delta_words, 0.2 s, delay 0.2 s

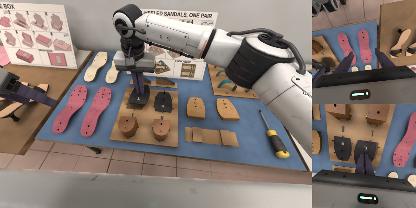R -67 388 343, 1 100 -1, -99 1 11, 5. L -385 317 233, 2 96 27, -99 -1 11, 85. Head 3 55. Camera 466, 0 82 58, 100 0 0

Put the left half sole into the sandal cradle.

R left 21 down 26 away 5 tipaway 1 close 1 L right 0 tipaway 0
